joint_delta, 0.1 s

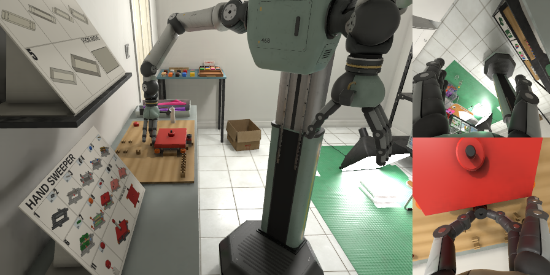R joints 18 88 -61 100 -43 -5 55, 333 -527 868, 9 8 -99, 74 66 11, 16, tips 0 -18 143, 23 87 141, 0 16 146, -23 87 141. L joints -31 133 20 119 -56 23 -125, 455 358 1159, 0 0 -100, 0 -100 0, 126, tips 0 76 145, 23 -74 147, 0 -74 147, -23 -74 147. Torso joints 885. Base. Camera 1032 502 1400, -66 -63 -41, -69 72 0

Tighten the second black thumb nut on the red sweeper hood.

R498501499507503493526485t500530483i500500500m500456469r500500500 L500499499500500500499500 B500500500
